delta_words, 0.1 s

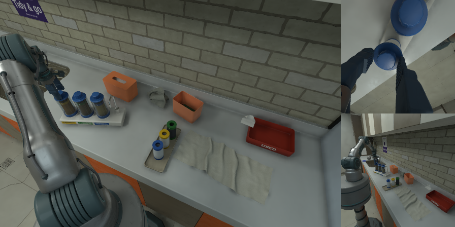R -602 692 706, 0 100 0, 16 0 -99, 55. Base. Camera 901, 1 76 65, 100 -1 0

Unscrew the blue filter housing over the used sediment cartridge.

R left 9 down 1 away 1 cw 20 B500500500
